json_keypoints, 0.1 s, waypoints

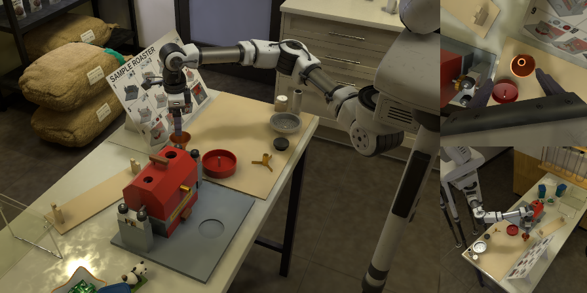R 800 124 155, 0 0 -100, 65 -76 0, 88. Base. Camera 73 991 947, 43 -66 -62, -84 -55 0
{"arm": {"points": [800.7, 123.8, 275.1, 765.1, 165.3, 155.3, 835.9, 83.5, 154.8]}, "base": [0.0, 0.0, 0.000]}

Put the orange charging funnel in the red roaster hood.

{"arm": {"points": [811.7, 101.7, 241.7, 776.0, 142.7, 121.8, 847.6, 61.5, 121.7]}, "base": [0.2, 0.0, 0.000]}
